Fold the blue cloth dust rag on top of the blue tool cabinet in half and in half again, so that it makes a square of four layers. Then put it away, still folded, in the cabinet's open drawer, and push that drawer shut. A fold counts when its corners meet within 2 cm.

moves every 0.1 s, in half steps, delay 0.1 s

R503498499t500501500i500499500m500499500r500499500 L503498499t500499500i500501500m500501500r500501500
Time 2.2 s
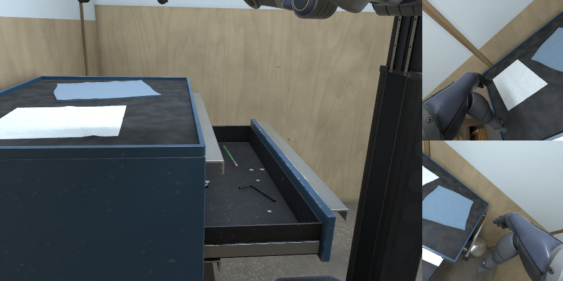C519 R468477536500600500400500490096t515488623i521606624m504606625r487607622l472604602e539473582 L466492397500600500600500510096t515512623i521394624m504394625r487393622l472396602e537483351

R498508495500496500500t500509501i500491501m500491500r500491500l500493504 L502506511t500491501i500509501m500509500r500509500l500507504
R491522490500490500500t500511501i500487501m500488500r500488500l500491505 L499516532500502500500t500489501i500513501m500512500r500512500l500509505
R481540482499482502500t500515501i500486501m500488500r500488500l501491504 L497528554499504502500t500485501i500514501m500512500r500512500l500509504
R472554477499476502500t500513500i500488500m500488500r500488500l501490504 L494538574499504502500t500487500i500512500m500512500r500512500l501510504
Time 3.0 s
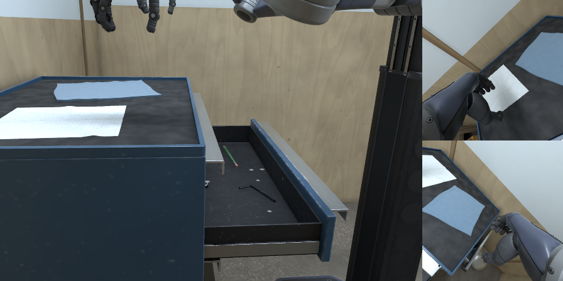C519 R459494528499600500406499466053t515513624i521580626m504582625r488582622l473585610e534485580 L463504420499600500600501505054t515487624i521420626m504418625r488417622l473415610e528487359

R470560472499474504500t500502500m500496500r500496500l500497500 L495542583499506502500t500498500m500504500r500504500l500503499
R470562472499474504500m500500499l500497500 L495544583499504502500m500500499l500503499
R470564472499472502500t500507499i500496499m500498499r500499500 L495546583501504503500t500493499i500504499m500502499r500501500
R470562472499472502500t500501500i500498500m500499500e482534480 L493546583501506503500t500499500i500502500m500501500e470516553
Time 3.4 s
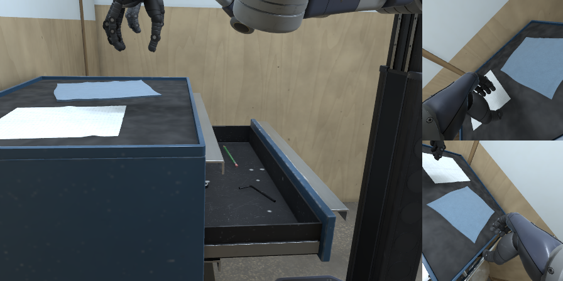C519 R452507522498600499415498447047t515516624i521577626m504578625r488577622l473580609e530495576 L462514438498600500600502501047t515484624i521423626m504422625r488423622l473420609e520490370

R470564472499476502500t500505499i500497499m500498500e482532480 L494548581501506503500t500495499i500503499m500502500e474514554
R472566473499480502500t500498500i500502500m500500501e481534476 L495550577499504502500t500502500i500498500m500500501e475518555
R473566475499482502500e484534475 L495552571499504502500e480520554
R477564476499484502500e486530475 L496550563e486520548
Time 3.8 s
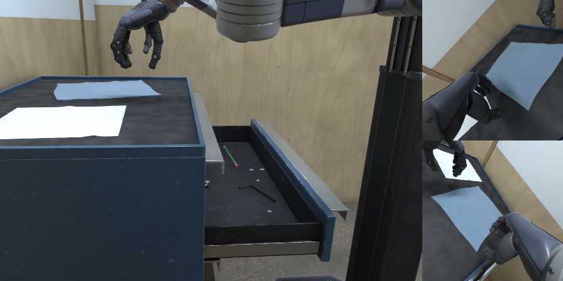C519 R445522517498600498426497433042t515519624i521575625m504577625r488578622l473580609e526502572 L460525456497600499600503497042t515481624i521425625m504423625r488422622l473421609e514494382

R482552480499488502500 L498542551502502501500e490516539
R487538484499492502500 L499530536
R493522489499494502500 L501516520
L502504507
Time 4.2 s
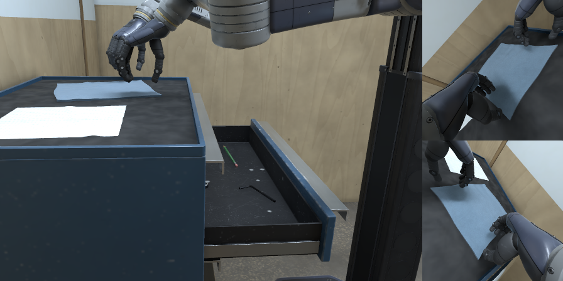C519 R440533513497600497432496427045t515517624i521577625m504577626r488578622l473580609e524508567 L459533466497600500600503496045t515483624i521423625m504423626r488422622l473421609e512497391

R503498499500500500500
L503498499499502502500
R503498499
hold
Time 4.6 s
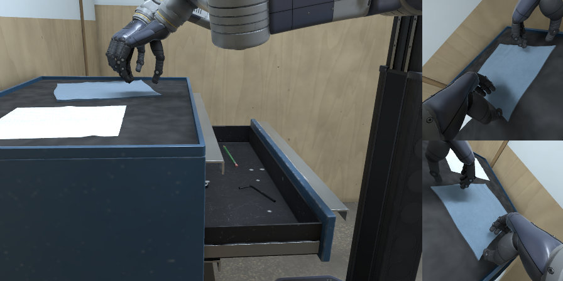C519 R440533513497600497433496426045t515517624i521577625m504577626r488578622l473580609e524508567 L459533467496600500600504495045t515483624i521423625m504423626r488422622l473421609e511497392

hold
R503498497 L503498497
R506496496 L504498495
L504498495
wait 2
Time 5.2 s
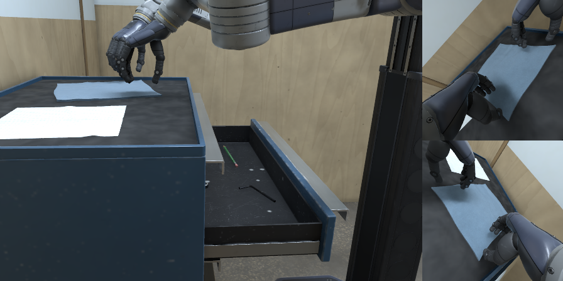C519 R441533513497600497432496426045t515517624i521577625m504577626r488578622l473580609e524508567 L459533466496600500600504495045t515483624i521423625m504423626r488422622l473421609e511497391

R501510498 L503510499
R500522500500502500500 L501522498
R498532499 L501530498502502501500
R498534499502504501500 L501534498
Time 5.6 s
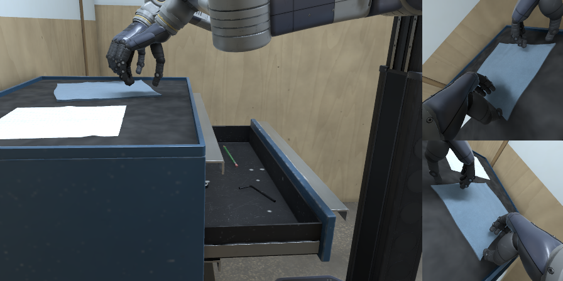C519 R441536513498600497432496427045t515517624i521577625m504577626r488578622l473580609e524510567 L459536467496600500600504495045t515483624i521423625m504423626r488422622l473421609e512499391

R499526497 L501526498500502500500
R501516498 L501516498500502500500
L501510498
Rt500500501 Lt500501501
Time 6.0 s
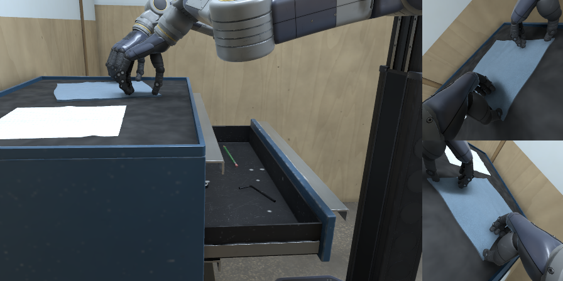C519 R440541513497600497431496428045t515517624i521577625m504577626r488578622l473580609e525512566 L459541467496600500600504494045t515483624i521423625m504423626r488422622l473421609e513502391

hold
hold
L501510496
Rm500500499 L503508497
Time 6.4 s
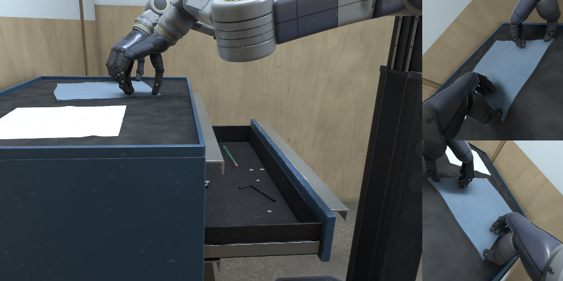C519 R440541513497600498431497428045t514517624i521577625m504577625r488578622l473580609e524512566 L459541467496600501600504493045t515482624i521423625m504423626r488422622l473421609e513502391

R500508500t501499500 Lm500500499
R500506500 L501506498
hold
Rm500500501 Lt499502500
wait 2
Rt500505500i500496500m500495500r500495500l500495500 Lt500496500i500504500m500504500r500505500l500506500
R503506499
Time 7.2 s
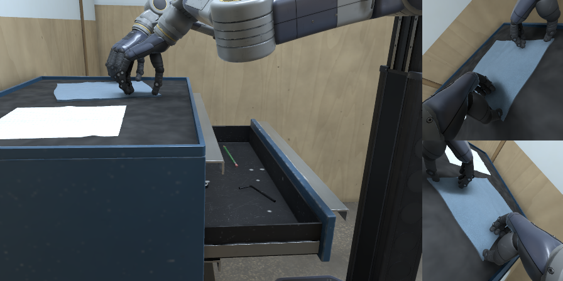C519 R440541513497600498431497428045t515516624i521577625m504576625r488578622l473580609e524512565 L458541467496600501600504493045t515483624i521423625m504423625r488422622l473421609e513502391

R503506497i500496500m500495500r500495500l500495500 L502506501t500495500i500504500m500504501r500505500l500506500
Rt500505500i500496500m500495500r500495500l500495500 Li500504500m500504501r500505500l500506500
R501506496i500496500m500495500r500495500l500495500 L498506499t500495500i500504500m500504500r500505500l500505500
Rt501505500i500496500m500495500r500495500l500495500 L498506499i500504500m500505500r500505500l500505500
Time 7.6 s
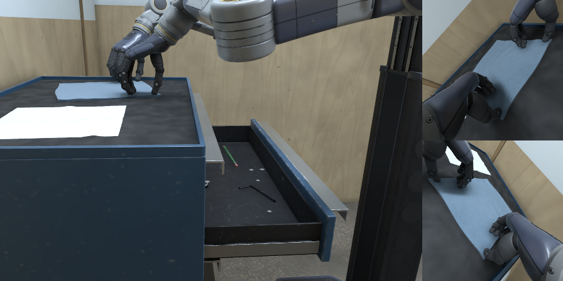C519 R440541513497600498431497428038t514519624i521572625m504571625r488572622l472574609e524512565 L459541467496600500600504493038t514481624i521428625m504428625r488428622l472428609e513502391

R501506496t501505500i500496500m500495500r500495500l500495500 L499504502t501495500i500504500m500505500r500505500l500505500
R504506495t501505500i500496500m500495500r500495500l500495500 Lt501495500i500504500m500505500r500505500l500505500
Rt501505500i500496500m500495500r500495500l500495500 L499506502t501495500i500504500m500505500r500505500l500505500
R503506497t501505500i500496500m500495500r500495500l500495500 Lt501495500i500504500m500505500r500505500l500504500
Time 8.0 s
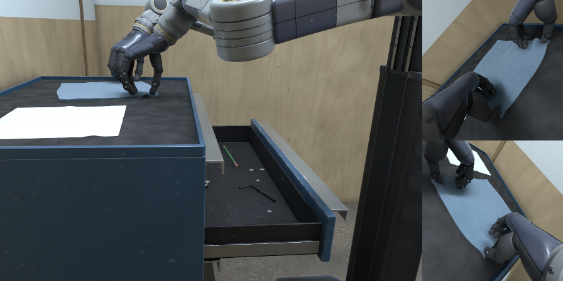C519 R440541512497600498431497428029t514523624i521567625m504565625r488565622l472567609e524512565 L458541467496600500600504493030t514478624i521433625m504434625r488435622l472435609e512502391

R504506495t501505500i500496500m500495500r500495500l500495500 L501504503t501494500i500504500m500505500r500505500l500504500
Rt501506500i500496500m500494500r500495500l500495500 L501506503t501494500i500504500m500505500r500505500l500504500
R501506496t501506500i500496500m500494500r500494500l500495500 Lt501494500i500504500m500505500r500505500l500504500
R501508496t501506500i500496501m500494500r500494500l500495500 L500506500t501494500i500504500m500505500r500505500l500504500
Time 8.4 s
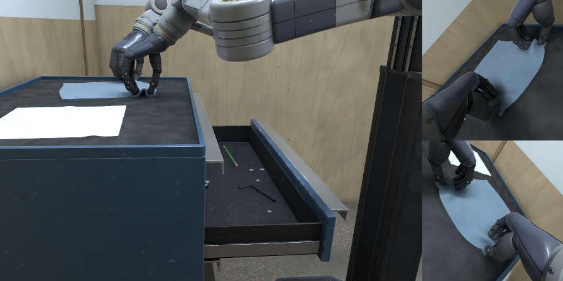C519 R440541512497600498431496428017t514528624i521561625m504558626r488558622l472560609e524512565 L458541468496600500600504493018t514472624i521438625m504440626r488442622l472441609e512502392

R504508495t501506500i500496501m500494500r500494500l500495500 L500506500t501494500i500504500m500506500r500505500l500504500
Rt501506500i500495500m500494500r500494500l500495500 L499506502t501494500i500504501m500506500r500505500l500504500
R503508497t501506500i500493500m500494500r500494500l501494500 Lt501494500i500504500m500506499r500505500l500505500
Rt501506500i500494500m500494500r500495500l501494500 Lt501494500i500505500m500506499r500506500l501505500
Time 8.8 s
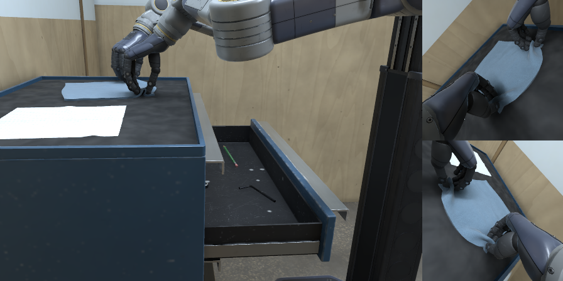C519 R440541511497600498431496428007t514533625i521557626m504553626r488552622l472555609e525513565 L458541469496600501600504493008t514466625i521442625m504445626r488447622l472445609e512502392

R503508499i500493499m500495499 Lt501494500i500506500m500506500l501505500
Ri500496499m500497499 Lt501498499m500506499
Rt502511497i500494498m500495498 Li500508498m500502499
Rt502516495i499492497m501494497 Lt501491498i500505498m500504498
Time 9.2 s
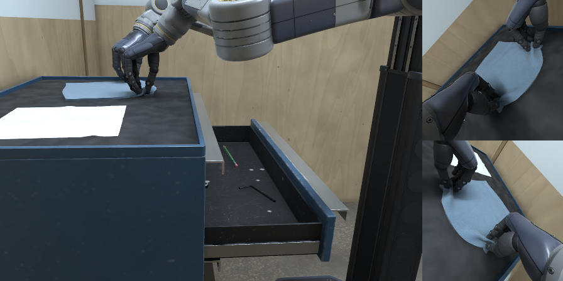C519 R440540511497600498431496428003t514533626i521552626m504550627r487547622l473549609e524513565 L457540469495600501600505493003t514466625i521447626m504449627r488453622l473451609e512502393

Ri499491497 Lt501486497i500506498m500504498
Rt502516495 Lt502482495i499507497m500505497
Rm500494497 Lt502483495m501506497
hold
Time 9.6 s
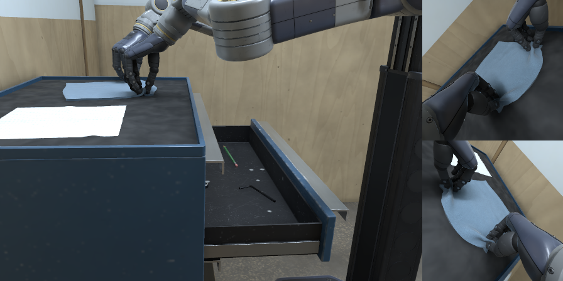C519 R440540511496600498431496428002t514534625i521551626m504550627r488547622l473549609e524513565 L458540469496600501600504493002t514465625i521447626m503448626r488453622l473451609e512502393

R504506500 L503506497
R515498499499504497500 L508498495501502498500
R529490498499506497500 L516488491501504498500
R543480494498508499500 L529478485500508500500
R555474490500512500500 L538474484499512502500
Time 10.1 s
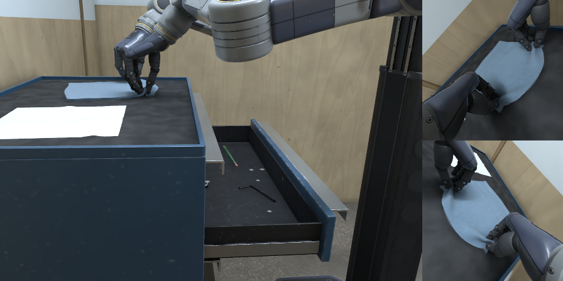C519 R443540511498600497429496429002t514534625i521551626m503550627r488547622l473549609e526513567 L459540468497600501600503492002t514464625i521446626m504448627r488453622l473451609e512502391

R564476489500514500500 L539478482500514500500
R564482489500516500500e531504520 L536484483500516500500
R559488490500518500500 L533488485500518500500
R559490490501516498500 L533490487498518499500
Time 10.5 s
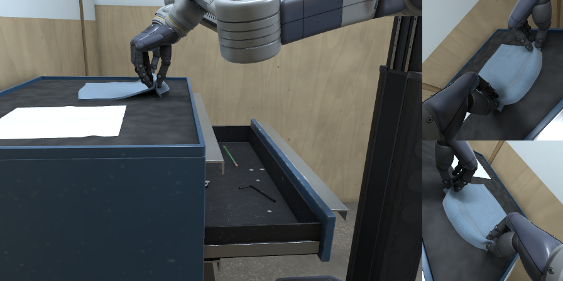C519 R457535509497600497421496439002t513534625i521551626m503550627r488547622l473549609e535515572 L467535465496600501598504480002t514464625i521446626m504448627r488453622l473451609e515502383

R557490491501514498500 L533490487499514497500e510496474
R548490492500512500500 L528490487501512498500e510494474
R539492493500510500500 L523494489500510500500
R528496493501508498500 L518496492500508500500
